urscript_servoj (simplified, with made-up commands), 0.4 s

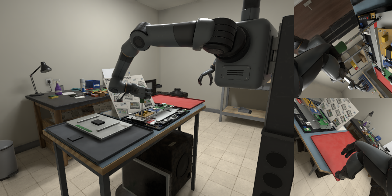R joints -43 98 15 82 -35 47 106, 446 -536 184, 0 1 -100, 86 51 0, 63, tips 16 7 123, 27 86 125, 6 86 125, -16 86 121. L joints 93 41 -129 58 -161 -101 136, 507 103 181, -6 -99 -15, 99 -8 15, 0, tips 23 -35 94, 25 -41 67, 6 -41 66, -13 -40 61. Torso joints 741. Base. Camera -131 809 370, 67 -71 -22, -73 -69 -1
right: servoj([-0.7523, 1.7085, 0.2542, 1.4375, -0.6133, 0.8256, 1.8559])
right: rq_move(89)
right: set_thumb([0.016, 0.007, 0.123])
right: set_index([0.027, 0.086, 0.125])
right: set_middle([0.006, 0.086, 0.125])
right: set_ring([-0.016, 0.086, 0.121])
left: servoj([1.6151, 0.7117, -2.2584, 1.0206, -2.8113, -1.7695, 2.3782])
left: rq_move(255)
left: set_thumb([0.023, -0.035, 0.094])
left: set_index([0.025, -0.041, 0.067])
left: set_middle([0.006, -0.041, 0.066])
left: set_ring([-0.013, -0.040, 0.061])
set_torso([0.741])
set_base([0.000, 0.000, 0.0000])

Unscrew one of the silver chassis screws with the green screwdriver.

right: servoj([-0.7447, 1.7159, 0.2426, 1.4358, -0.6061, 0.8235, 1.8548])
right: rq_move(90)
right: set_thumb([0.017, 0.008, 0.123])
right: set_index([0.027, 0.085, 0.125])
right: set_middle([0.006, 0.087, 0.125])
left: servoj([1.6236, 0.8208, -2.2754, 1.1437, -2.6893, -1.5770, 2.3922])
left: set_thumb([0.023, -0.036, 0.094])
left: set_index([0.024, -0.041, 0.066])
left: set_middle([0.006, -0.041, 0.063])
left: set_ring([-0.013, -0.038, 0.059])
set_base([0.000, 0.000, 0.0006])
